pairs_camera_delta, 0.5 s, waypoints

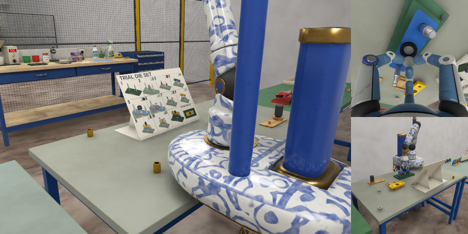R 227 -23 1172, -1 96 30, -72 -21 66, 22, tips 0 -20 133, 15 9 133, -17 9 133. Base. Camera 442, 1 -95 -30

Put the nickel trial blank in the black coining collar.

position x=+0 y=+21 z=-2 rotation rx=-0.3 ry=+0.0 rz=+0.0 grip=-15 thumb thumb_x=+0 thumb_y=+4 thumb_z=-2 index index_x=-2 index_y=-1 index_z=-2 middle middle_x=+5 middle_y=-4 middle_z=-4 | base forward=+1 left=+0 turn_left=+0.0
